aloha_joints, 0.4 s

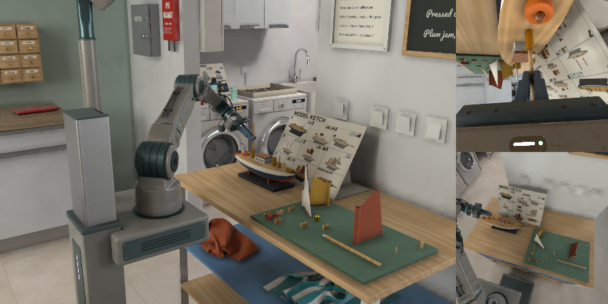R joints -44 57 -4 58 -46 89 -59, 629 279 172, 29 -75 -59, 93 36 0, 7. Torso joints 553. Camera -511 -1269 671, 53 80 -28, 84 -55 0
[-0.762, 1.001, -0.078, 1.006, -0.803, 1.553, -1.034, 0.06, 0.553]

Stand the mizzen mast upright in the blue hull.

[-0.761, 1.014, -0.077, 1.006, -0.802, 1.544, -1.025, 0.00, 0.553]
